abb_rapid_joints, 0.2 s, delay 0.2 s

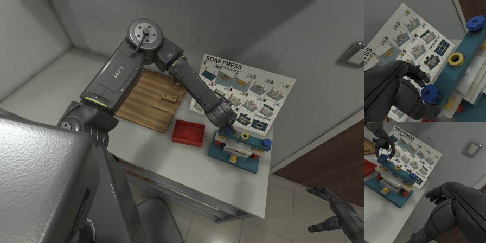R joints 62 54 -47 98 94 -69 -4, 543 -188 251, -10 26 -96, 72 68 12, 81, tips 13 -10 103, 18 89 104, 3 90 105, -11 90 102, -24 88 86. L joints 114 38 -126 114 60 -67 104, 534 166 172, -1 -1 -100, -94 -33 2, 44, tips 13 -11 104, 20 -67 105, 6 -68 105, -8 -34 55, -18 -33 50. Torso joints 788. Base. Camera 187 -57 753, 29 47 -83, 88 -47 4
T_ROB_R: MoveAbsJ [61.6,53.8,-47.0,98.0,94.3,-68.7,-4.2], vmax, fine, tool0;
T_ROB_R: g_MoveTo 80.6;
T_ROB_R: Set_thumb [12.6,-10.3,103.3];
T_ROB_R: Set_index [17.7,89.0,104.3];
T_ROB_R: Set_middle [3.3,89.5,105.3];
T_ROB_R: Set_ring [-10.5,89.9,102.2];
T_ROB_R: Set_little [-23.6,87.9,85.7];
T_ROB_L: MoveAbsJ [113.7,38.2,-126.0,114.2,59.8,-67.4,104.1], vmax, fine, tool0;
T_ROB_L: g_MoveTo 43.6;
T_ROB_L: Set_thumb [12.5,-11.2,104.4];
T_ROB_L: Set_index [20.4,-67.3,105.3];
T_ROB_L: Set_middle [5.6,-67.5,105.5];
T_ROB_L: Set_ring [-7.9,-33.9,55.1];
T_ROB_L: Set_little [-18.3,-33.1,49.5];
Set_torso [787.8];
Set_base [0.0,0.0,0.0];

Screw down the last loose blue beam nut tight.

T_ROB_R: MoveAbsJ [61.6,53.8,-47.0,98.2,94.2,-68.7,-4.0], vmax, fine, tool0;
T_ROB_R: Set_thumb [12.5,-10.3,103.3];
T_ROB_L: MoveAbsJ [119.5,17.3,-136.4,100.4,87.5,-78.9,139.4], vmax, fine, tool0;
T_ROB_L: g_MoveTo 27.6;
T_ROB_L: Set_thumb [12.6,-20.9,104.4];
T_ROB_L: Set_index [20.4,-57.6,105.4];
T_ROB_L: Set_middle [5.6,-57.3,105.5];
T_ROB_L: Set_ring [-8.0,-34.0,55.3];
T_ROB_L: Set_little [-18.1,-33.0,48.8];
